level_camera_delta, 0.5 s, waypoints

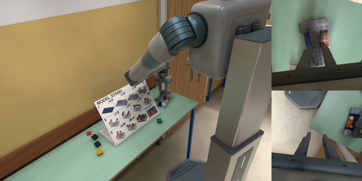R 380 645 1152, 0 100 0, -90 0 44, 39. L 155 783 1208, 0 100 0, 90 0 -44, 31. Base. Camera 853, -4 52 85, 100 8 0

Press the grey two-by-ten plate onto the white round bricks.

R500500500500500500499 L500514500500500500469 B500500500
